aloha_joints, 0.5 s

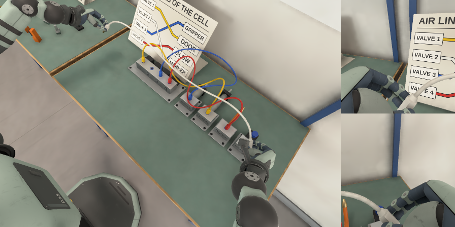R joints 104 66 98 98 63 21 -4, 611 -331 207, 49 50 -72, 71 -70 -1, 11, tips 12 26 104, 19 49 106, 5 51 104, -8 36 47. L joints 86 67 121 83 63 17 -26, 626 405 193, 46 -50 -73, -73 -69 1, 11, tips 12 -27 104, 20 -50 105, 5 -50 105, -9 -36 47. Torso joints 675. Base. Camera 292 -237 738, 37 26 -89, 68 -73 7
[1.494, 1.168, 2.112, 1.451, 1.096, 0.305, -0.450, 0.13, 0.012, -0.027, 0.104, 0.020, -0.050, 0.105, 0.005, -0.050, 0.105, -0.009, -0.036, 0.047, 1.816, 1.155, 1.710, 1.716, 1.095, 0.360, -0.068, 0.13, 0.012, 0.026, 0.104, 0.019, 0.049, 0.106, 0.005, 0.051, 0.104, -0.008, 0.036, 0.047, 0.675, 0.000, 0.000, 0.000]

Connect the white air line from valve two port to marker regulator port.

[1.464, 1.035, 2.103, 1.609, 1.061, 0.570, 0.072, 0.00, 0.013, -0.048, 0.096, 0.018, -0.040, 0.101, 0.004, -0.041, 0.101, -0.009, -0.036, 0.047, 1.735, 1.123, 1.710, 1.648, 0.924, 0.462, 0.194, 0.01, 0.014, 0.041, 0.099, 0.018, 0.040, 0.103, 0.004, 0.046, 0.102, -0.008, 0.037, 0.046, 0.675, 0.000, 0.000, 0.000]
